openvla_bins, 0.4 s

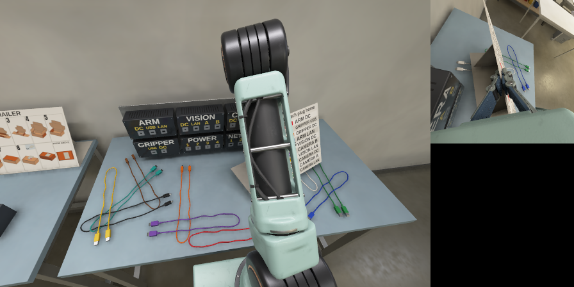R 291 -86 732, 70 56 44, 42 17 -89, 2. Base. Head -8 45. Camera 726, 0 -71 -71

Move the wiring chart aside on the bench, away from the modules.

185 107 149 129 90 92 1 128 128 128 128 128
